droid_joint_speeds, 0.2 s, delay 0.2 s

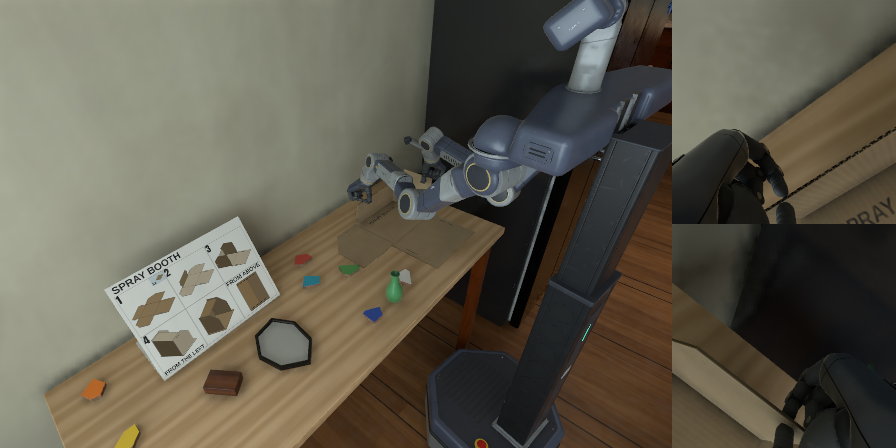R joints -32 36 23 73 -37 -98 82, 545 -132 147, 4 25 -97, 24 -94 -23, 0, tips 18 37 104, 20 52 102, 6 45 61, -10 43 57, -22 42 52. L joints -5 51 -22 37 2 -60 33, 672 95 94, -12 -3 -99, -98 -17 13, 2, tips 18 -33 105, 20 -54 106, 6 -46 61, -10 -43 56, -22 -42 51. Torso joints 740. Base. Camera -314 928 946, 66 -46 -59, -61 -79 -7

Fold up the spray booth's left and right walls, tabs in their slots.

[0.01, 0.01, 0.00, -0.01, 0.00, 0.01, 0.00, 1.00, 0.000, 0.000, 0.000, 0.000, 0.000, 0.000, 0.000, 0.000, 0.000, 0.000, 0.000, 0.000, 0.000, 0.000, 0.000, 0.21, -0.34, 0.07, 0.66, -0.26, -0.52, 0.43, 0.74, 0.000, 0.000, 0.000, 0.006, 0.010, 0.005, 0.000, 0.000, 0.024, 0.000, 0.003, 0.014, 0.004, 0.007, 0.012, 0.000, 0.000, 0.000, 0.00]
